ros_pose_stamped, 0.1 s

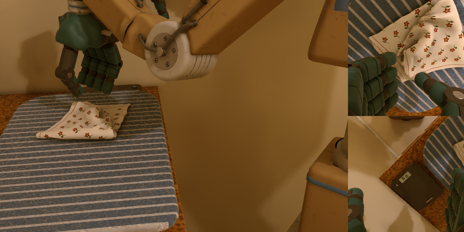R 645 4 266, 0 0 -100, 0 100 0, 156, tips 0 -96 181, 43 93 184, 14 93 184, -14 93 184, -43 93 184. L 613 252 161, 8 2 -100, -9 100 2, 31, tips 0 30 180, 43 -27 183, 14 -27 183, -14 -27 183, -43 -27 183. Camera -94 785 515, 56 -69 -46, -78 -62 -1
right_pose: {position: {x: 0.6455, y: 0.0043, z: 0.2661}, orientation: {x: -0.001, y: -1.000, z: 0.001, w: 0.002}}
right_gripper: {position: 0.1564}
right_thumb: {thumb_x: 0.0000, thumb_y: -0.0958, thumb_z: 0.1806}
right_index: {index_x: 0.0427, index_y: 0.0929, index_z: 0.1837}
right_middle: {middle_x: 0.0142, middle_y: 0.0929, middle_z: 0.1837}
right_ring: {ring_x: -0.0142, ring_y: 0.0929, ring_z: 0.1837}
right_little: {little_x: -0.0427, little_y: 0.0929, little_z: 0.1837}
left_pose: {position: {x: 0.6128, y: 0.2523, z: 0.1607}, orientation: {x: -0.042, y: 0.998, z: 0.009, w: 0.041}}
left_gripper: {position: 0.0314}
left_thumb: {thumb_x: 0.0000, thumb_y: 0.0301, thumb_z: 0.1804}
left_index: {index_x: 0.0427, index_y: -0.0271, index_z: 0.1832}
left_middle: {middle_x: 0.0142, middle_y: -0.0271, middle_z: 0.1832}
left_ring: {ring_x: -0.0142, ring_y: -0.0271, ring_z: 0.1832}
left_little: {little_x: -0.0427, little_y: -0.0271, little_z: 0.1832}

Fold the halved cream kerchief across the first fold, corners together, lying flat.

right_pose: {position: {x: 0.6461, y: 0.0043, z: 0.2660}, orientation: {x: 0.000, y: -1.000, z: 0.002, w: 0.001}}
left_pose: {position: {x: 0.5961, y: 0.2510, z: 0.1608}, orientation: {x: 0.105, y: 0.992, z: 0.019, w: 0.064}}
left_gripper: {position: 0.0324}
left_thumb: {thumb_x: 0.0000, thumb_y: 0.0306, thumb_z: 0.1805}
left_index: {index_x: 0.0427, index_y: -0.0266, index_z: 0.1831}
left_middle: {middle_x: 0.0142, middle_y: -0.0270, middle_z: 0.1832}
left_ring: {ring_x: -0.0142, ring_y: -0.0270, ring_z: 0.1832}
left_little: {little_x: -0.0427, little_y: -0.0266, little_z: 0.1831}
